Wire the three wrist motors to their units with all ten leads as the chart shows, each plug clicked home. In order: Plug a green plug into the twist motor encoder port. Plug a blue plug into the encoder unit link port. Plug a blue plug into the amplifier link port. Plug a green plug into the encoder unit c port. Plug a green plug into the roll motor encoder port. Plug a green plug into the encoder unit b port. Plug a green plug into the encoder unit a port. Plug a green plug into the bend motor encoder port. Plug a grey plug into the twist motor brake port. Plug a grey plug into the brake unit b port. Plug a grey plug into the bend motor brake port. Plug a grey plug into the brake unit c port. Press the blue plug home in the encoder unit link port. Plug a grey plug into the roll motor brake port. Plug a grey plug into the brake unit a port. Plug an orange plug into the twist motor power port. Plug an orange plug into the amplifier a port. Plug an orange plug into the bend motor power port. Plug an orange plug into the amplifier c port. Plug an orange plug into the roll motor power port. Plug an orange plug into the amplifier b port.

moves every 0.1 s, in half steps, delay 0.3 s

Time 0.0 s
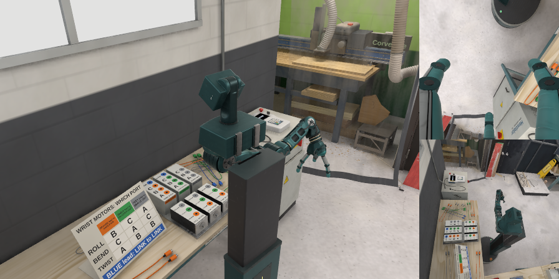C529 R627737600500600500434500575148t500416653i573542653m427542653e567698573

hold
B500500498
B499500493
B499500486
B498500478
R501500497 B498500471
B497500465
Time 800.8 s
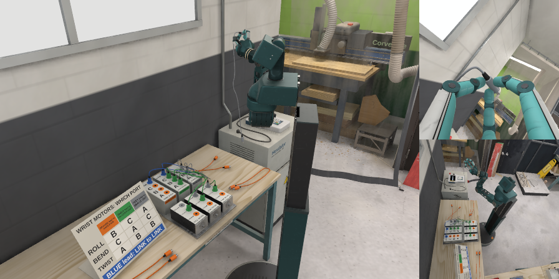C529 R541588703496459591599484497016t500484651i515509651m487508651e562673663

Rt501505498i492489494m504503499
Ri492489494m504503499
Ri492489494m504503499
Ri492489494m504503499
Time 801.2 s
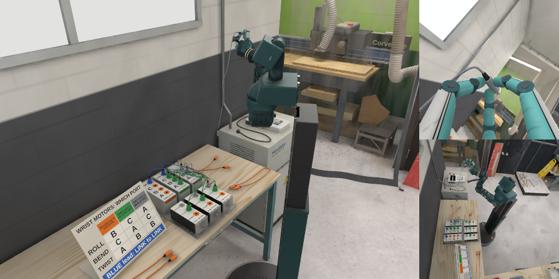C529 R540588703496459591599484497016t500483651i515508651m487508651e562673663

Ri492490494m504503499
Ri492490494m504503499
Ri492490494m504503499
Ri492490494m504503499
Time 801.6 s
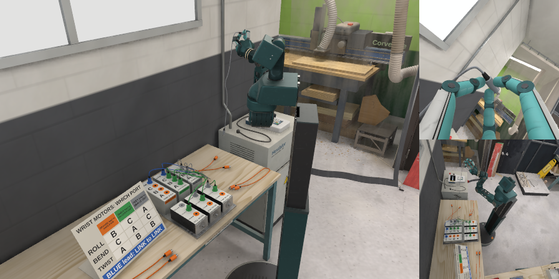C529 R541588703496459591599484497016t500483651i515508651m487508651e562673663

Rt501506498i492489495m504503500
Rt501506498i492490495m504503500
Ri492490494m504503499
Ri491489494m504503499
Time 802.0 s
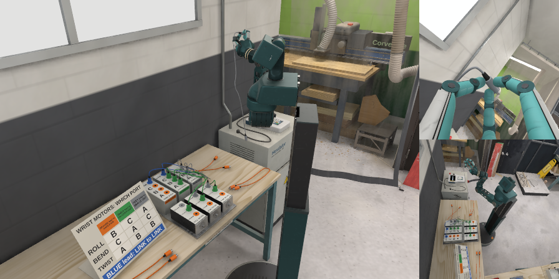C529 R541588703496459591599484497016t500483651i515508651m487508650e562673663

Rt501505497i491489494m504503499
Rt501505497i492489494m504503499
R500504500t501505497i492489494m504503499
R502512504497498497500i492489494m504503499
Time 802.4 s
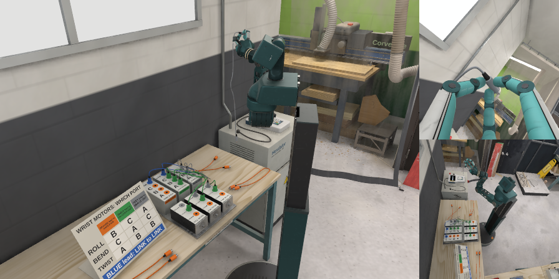C529 R541588703496459591599484497016t500484651i515509651m487508651e562673663

R505522507494494496500t501505498i492489494m504503499
R509530507493492494500t501505498i492489494m504503499
R510536509492492492500t501505498i492489494m504503499
R510538509491490493500i492489494m504503499
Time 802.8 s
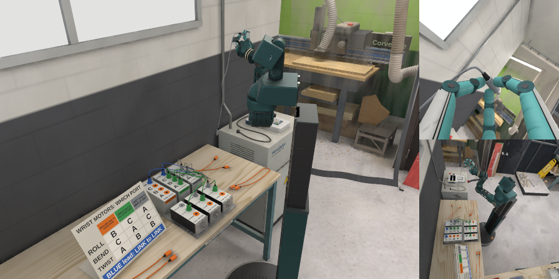C529 R540589703495460591598483498016t500484651i515509651m487508651e562674662

R510538509491490493500i492489494m504503499
R510540509491492495500i492489494m504503499
R509540507491492495500i492489494m504503499
R510540504491490495500i492489494m504503499
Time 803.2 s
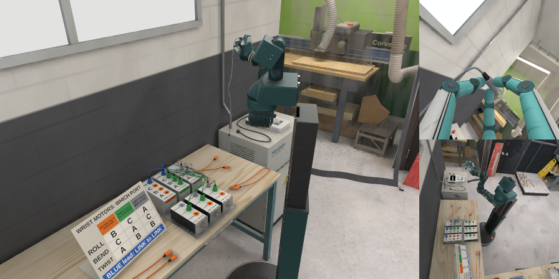C529 R542596705488465593597478505016t500483651i515508651m487508651e568678660

R512540504490490498500i492489494m504503499
R514540503490492498500i492489494m504503499
R514540503490492498500i492489494m504503499
R513540501491492499500t501506498i492489495m504503500
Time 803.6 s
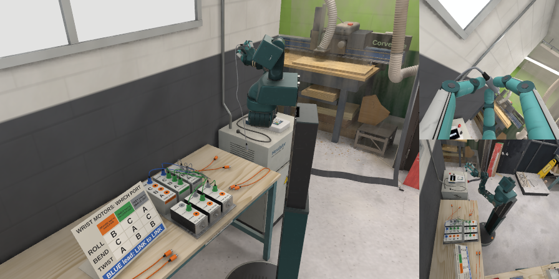C529 R544605707480472594596475513016t500483651i515508651m487508650e573683657

R512540502492492501500t501506498i492489495m504503500
R512538502494494500500i492489494m504503499
R512538502494494500500t501505497i491489494m504503499
R514540503492496501500t501505497i491489494m504503499
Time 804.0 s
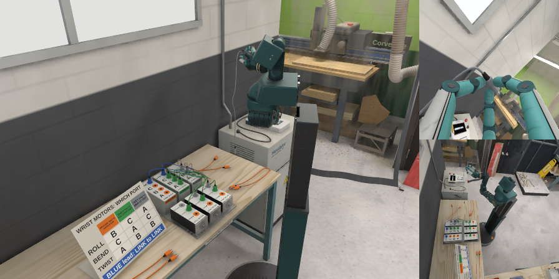C529 R547614707474479594595475520016t500484651i515508651m487508651e578688654

R515540505492496501500t501505497i492489494m504503499
R512540504492498501500i492489494m504503499
R510540504493498503500i492489494m504503499
R508538503493498503500i492490494m504503499
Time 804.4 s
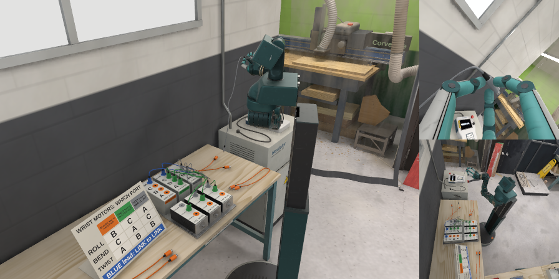C529 R549622708470483594594477525016t500484651i515508651m487508651e580693650

R509538505493500503500i492490494m504503499
R509540505493500503500i492490495m504503499
R509542505491500504500t501505498i492490495m504503499
R510540502493500503500t501505498i492490495m504503500
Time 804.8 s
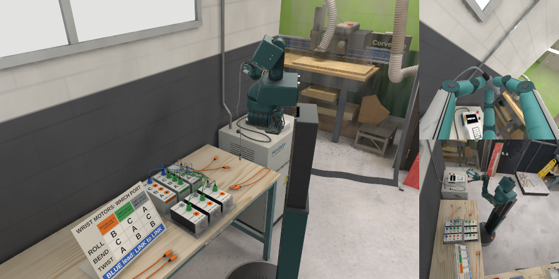C529 R552631709469488594594480528016t500484651i515508651m487508651e581699646

R510540502492500501500t501505498i491489494m504503499
R508540503492502501500i491489494m504503499
R506540504493502503500i492489494m504503499
R504542505493502503500i492489494m504503499
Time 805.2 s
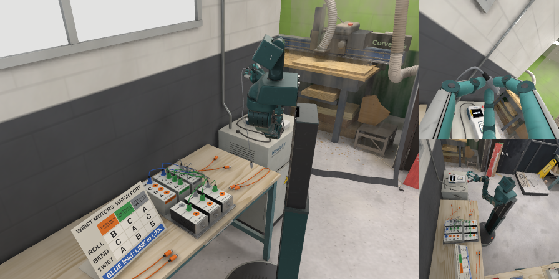C529 R554640710469492595594483529016t500484651i515508651m487508651e580704642

R502536506494502502500i492489494m504503499
R502526504496500502500i492489494m504503499
R501514502496500502500i492490494m504503499
Ri492490494m504503499
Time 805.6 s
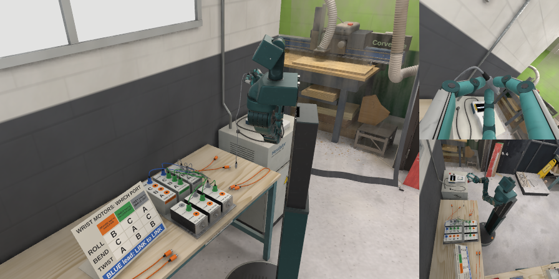C529 R555649711471497596595487529016t500484651i515508651m487508651e579709638

R499500498i492490494m504503499
Rt501506498i492490495m504503500
Rt501506498i492490495m504503500
Ri492490494m504503499
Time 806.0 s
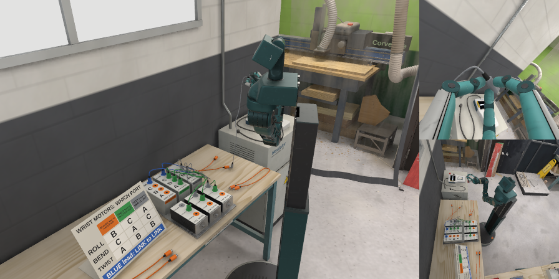C529 R556653712471499596595488529016t500484651i514508651m487508651e578711637

Rt501505497i491489494m505503499
Rt501505497i491489494m504503499
Rt501505497i492490494m504503499
Rt501505498i492490495m504503499
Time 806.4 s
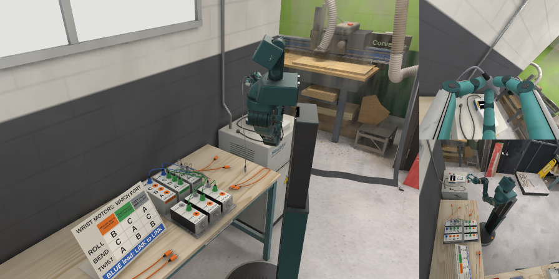C529 R555653711471499596595488529015t500484651i515508651m487508651e578711637

Rt501505498i492489495m504503499
Rt501505498i492489495m504503499
Ri492489494m504503499
Ri492489494m504503499
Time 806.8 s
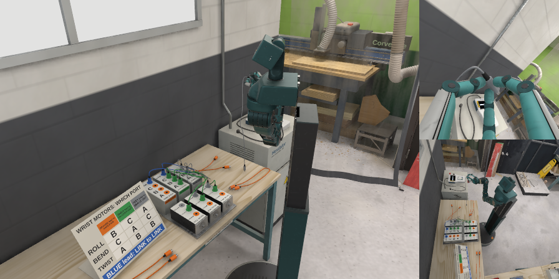C529 R555653711471499596595488529015t500484651i515508651m487508651e578711637

Ri492489494m504503499
Ri492490494m504503499
Ri492490494m504503499
Ri493490494m504503499
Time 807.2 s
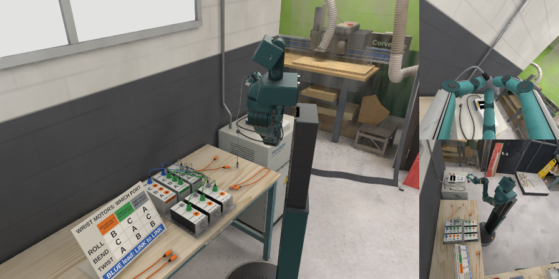C529 R555652711471499596595488529015t500484651i514508651m487508651e578711637

Ri493490494m504503499
Ri492490494m504503499
Ri492489494m504503499
Ri492489494m504503499
